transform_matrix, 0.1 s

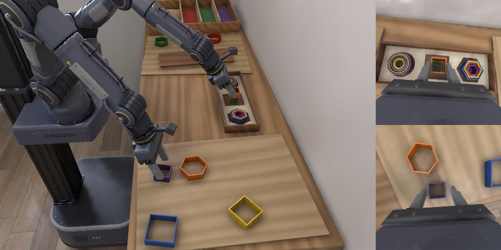R 385 -432 58, 29 -6 -95, -20 -98 0, 62. L 658 -78 62, 57 1 -82, 2 -100 -1, 38. Base. Camera 435 -1019 750, 4 74 -67, 100 -6 -1
right matrix: 0.935 -0.200 0.294 0.385 -0.191 -0.980 -0.059 -0.432 0.299 -0.001 -0.954 0.058; gripper: 0.062
left matrix: 0.819 0.016 0.573 0.658 0.010 -1.000 0.013 -0.078 0.574 -0.005 -0.819 0.062; gripper: 0.038
base: 0.000 0.000 0.000

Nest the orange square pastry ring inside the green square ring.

right matrix: 0.935 -0.200 0.294 0.385 -0.191 -0.980 -0.059 -0.431 0.300 -0.001 -0.954 0.058
left matrix: 0.819 0.016 0.573 0.659 0.010 -1.000 0.013 -0.076 0.573 -0.005 -0.819 0.061; gripper: 0.033
